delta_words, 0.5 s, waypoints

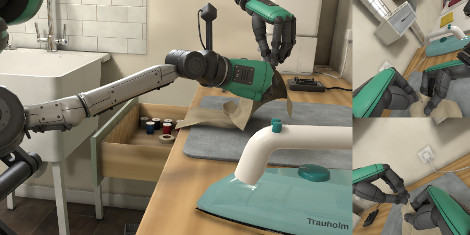R 189 167 826, 37 29 88, 92 2 -39, 0, tips 16 38 125, 18 54 126, 4 50 125, -12 47 121, -27 49 109. L 207 129 817, 13 98 -15, -61 20 77, 0, tips 18 -40 125, 16 -53 126, 5 -42 123, -13 -47 122, -28 -49 109. Camera 471, 1 31 95, 100 -3 0

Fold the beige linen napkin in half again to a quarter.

R away 1 tipaway 0t501522492i502483494m501496498r500500500l500500500 L down 1 near 1 open 1t500475489i503517494m500501499r500499500
